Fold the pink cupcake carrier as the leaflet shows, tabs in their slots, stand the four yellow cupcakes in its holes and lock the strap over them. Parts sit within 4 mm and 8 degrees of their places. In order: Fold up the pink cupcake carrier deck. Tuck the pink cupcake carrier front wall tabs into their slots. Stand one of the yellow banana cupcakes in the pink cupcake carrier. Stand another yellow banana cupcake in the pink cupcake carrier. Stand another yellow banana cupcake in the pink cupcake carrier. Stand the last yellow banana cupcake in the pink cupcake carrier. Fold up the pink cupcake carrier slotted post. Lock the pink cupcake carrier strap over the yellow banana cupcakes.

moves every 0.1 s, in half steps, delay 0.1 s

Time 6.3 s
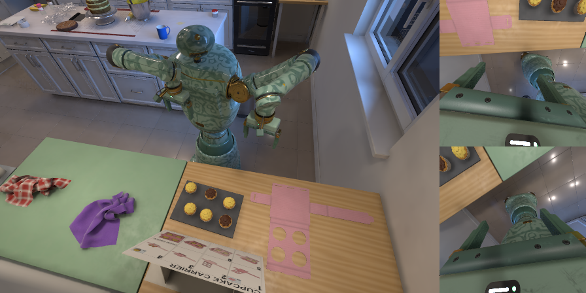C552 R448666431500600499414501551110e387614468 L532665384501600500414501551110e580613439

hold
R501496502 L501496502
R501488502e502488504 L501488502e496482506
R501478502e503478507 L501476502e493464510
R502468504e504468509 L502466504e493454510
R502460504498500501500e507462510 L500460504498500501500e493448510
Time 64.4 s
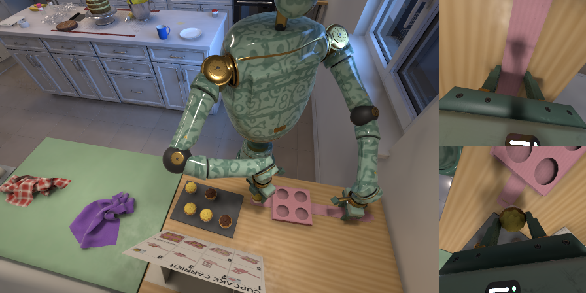C552 R534708345500600502554501416053e465638345 L622732334500600500518500598049e634650400

R578502512500538500500
R580504511500538500500
R583502507500538500500
R585498507499536498500
R584496509499536498500
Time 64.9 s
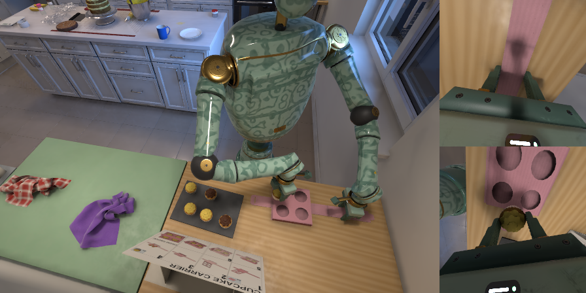C552 R556709348500600501521501402053e488642342 L622732334500600500518500598049e634650400

R582496510500538500500
R581500508500538500500
R577508508499534498500
R556528507499526498500
R534544506499516498500
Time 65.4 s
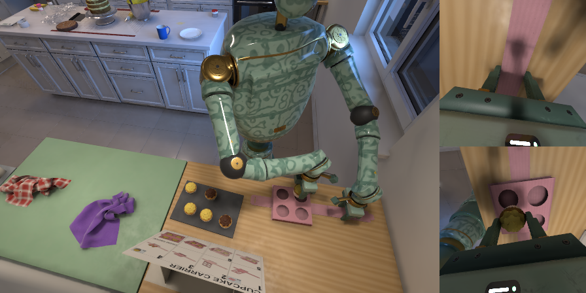C552 R578710350501600501487501401053e509644346 L622732334500600500518500598049e634650400

R513540505
R502526504
R498512501499500498500
hold
hold
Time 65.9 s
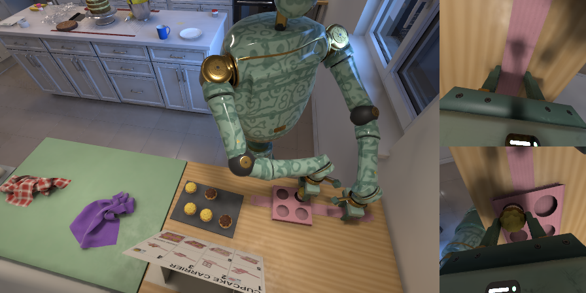C552 R581718351501600501482501402053e511648348 L622732334500600500518500598049e634650400

R498500501
hold
R498500501
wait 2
R495510504
R492522506500502500500
R494526505
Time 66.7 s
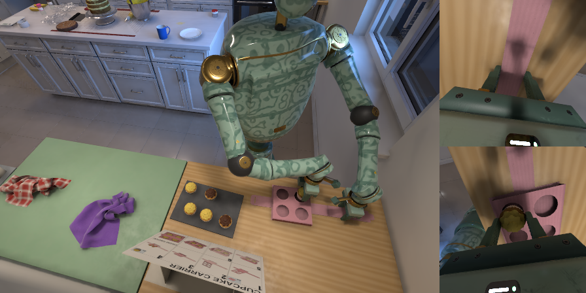C552 R580720352501600501481501402053e510649349 L622732334500600500518500598049e634650400

R496524502
R498522501
R498516501500500500513
R499506503
R501502502
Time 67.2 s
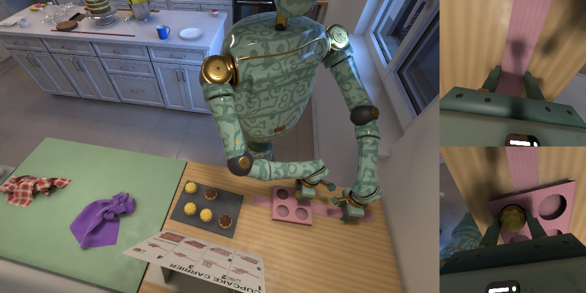C552 R579726352501600501481501402066e510651351 L622732334500600500518500598049e634650400

hold
R500496500
R499478498
R494458496
R474442492
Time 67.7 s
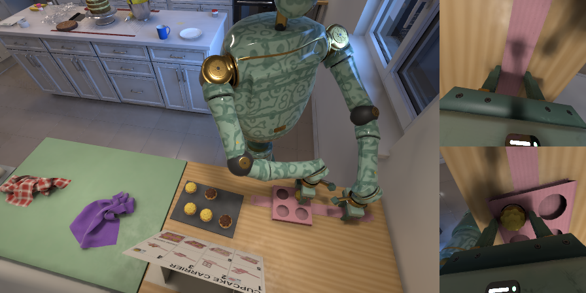C552 R579723352501600501481501402066e509649349 L622732334500600500518500598049e634650400

R449438486500500500504
R423460486
R405486485501500502500
R398498484
R394500481
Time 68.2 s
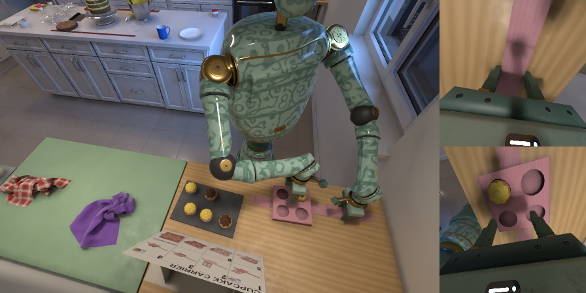C552 R561712348502600500481501402070e487644343 L622732334500600500518500598049e634650400

R395498483
R396498485
R396500485
R395500483
R398500484
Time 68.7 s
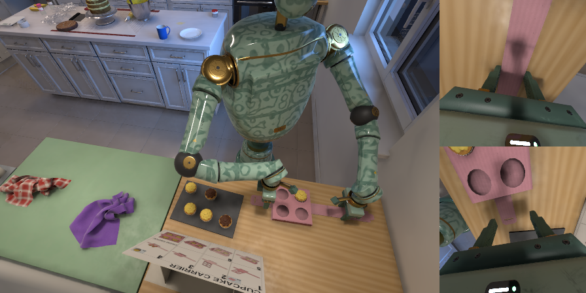C552 R532712343501600500481501402070e460638347 L622732334500600500518500598049e634650400

R397500488501500502505
R397500487
R396502485500500500497
R393500484
R388500482
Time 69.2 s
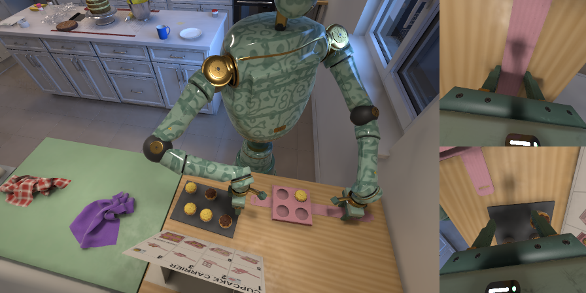C552 R503712339501600501481501402072e438628359 L622732334500600500518500598049e634650400

R390500478
R397500478
R416506482
R439514489
R466514494498500501505
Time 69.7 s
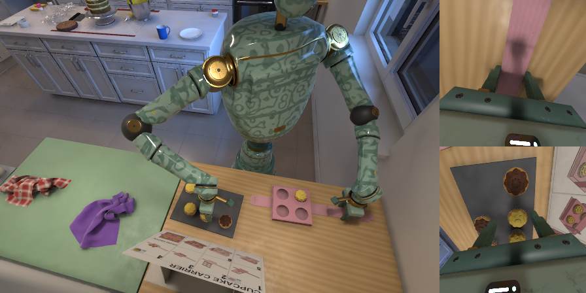C552 R477713333501600501481501402072e427618368 L622732334500600500518500598049e634650400

R490510498
R500506500
R500502500501500502497
hold
hold
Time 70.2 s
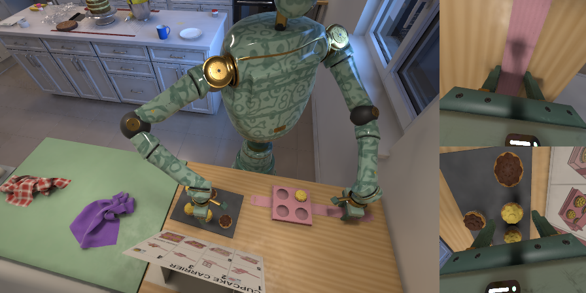C552 R474716332501600501481501402077e427619368 L622732334500600500518500598049e634650400

R501498502500500500507
hold
hold
R500500500
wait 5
R501498502
hold
R500498500
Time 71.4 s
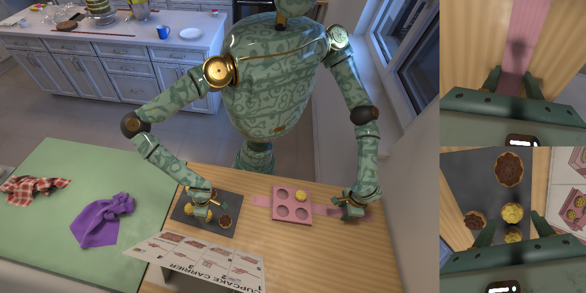C552 R474715333501600501481501402074e427619368 L622732334500600500518500598049e634650400

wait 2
R499514503
R497528504
R497534504
R497534504
R499526503
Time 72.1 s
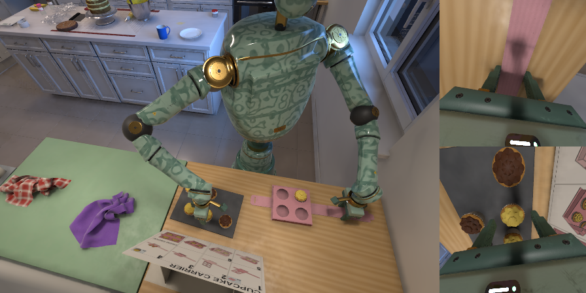C552 R474721333500600501481501402074e429622367 L622732334500600500518500598049e634650400

R502514499
R500506500
hold
hold
R500498500499500498476
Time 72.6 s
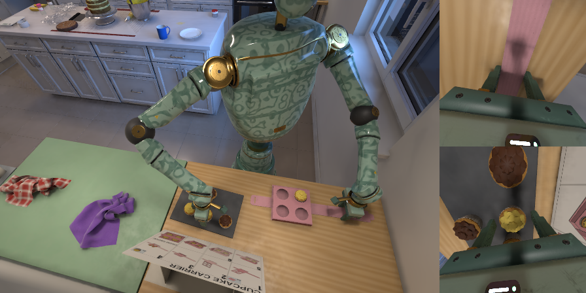C552 R474725333501600501481501402074e430624367 L622732334500600500518500598049e634650400

hold
hold
hold
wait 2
R501496502
R500480500
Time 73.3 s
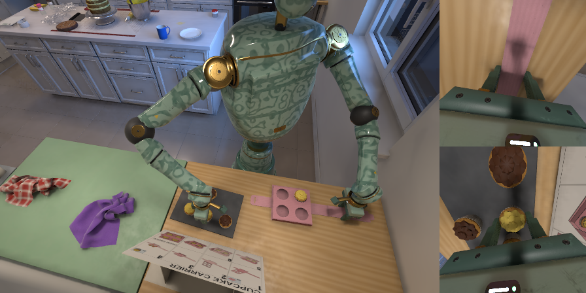C552 R474724333501600500481501402053e429623367 L622732334500600500518500598049e634650400

R502458499
R508432498
R522420499
R552440502
R583472503
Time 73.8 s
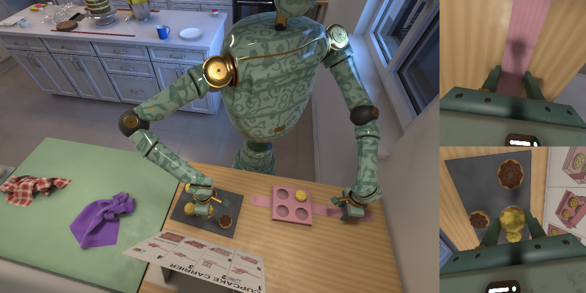C552 R479709333501600500481500402053e427618368 L622732334500600500518500598049e634650400

R598490503
R600498502
R600500502e561538447
R599500500
R600500497
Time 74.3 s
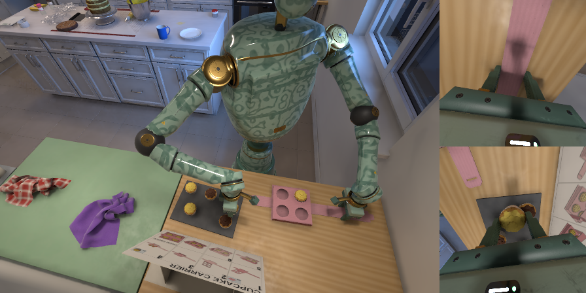C552 R507708333501600500481501402053e442628355 L622732334500600500518500598049e635650400

R601500499
R601500499
R598500498
R598500501
R597500505
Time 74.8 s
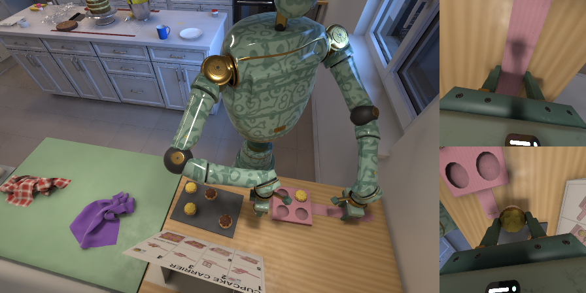C552 R534708333501600501481501402053e465637344 L622732334500600500518500598049e635650400

R599500504
R599500500
R599500495
R599500495
R596504497
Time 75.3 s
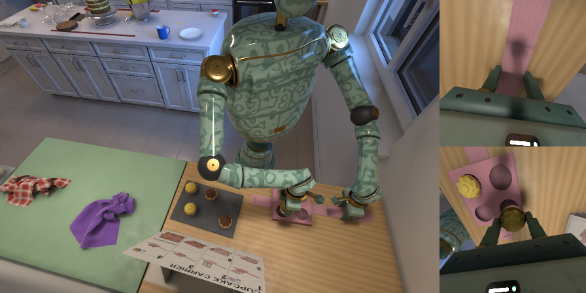C552 R562709332501600501481501402053e492640341 L622732334500600500518500598049e635650400

R587510501
R561528502
R529542500
R508538498
R500524500
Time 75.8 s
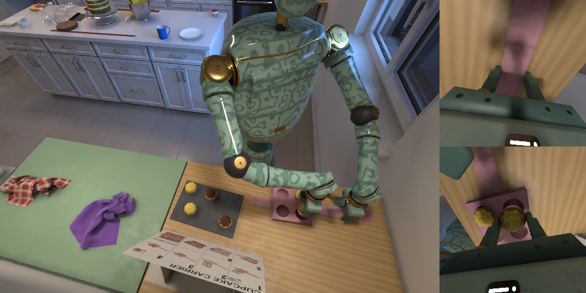C552 R576716332501600501481501402053e508644345 L622732334500600500518500598049e635650400

R498510501
hold
hold
hold
R497512499
R497526499
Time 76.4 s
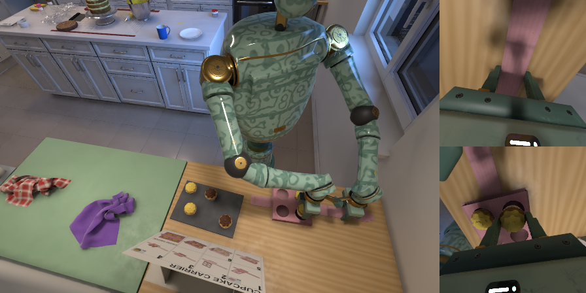C552 R576718332501600500481501402053e507645346 L622732334500600500518500598049e635650400

R500530500
R500526500
R500520500
R500514500500500500513
hold
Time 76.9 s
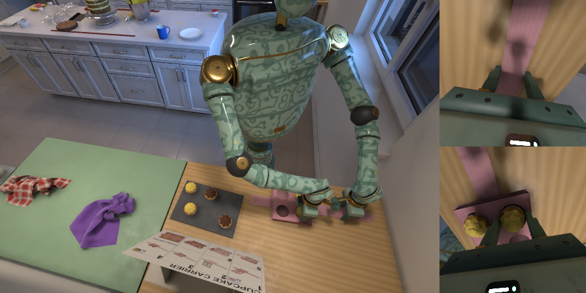C552 R576725332501600501481501402053e509648348 L622732334500600500518500598049e635650400

R500500500
hold
R498496501
R499478503
R496458502
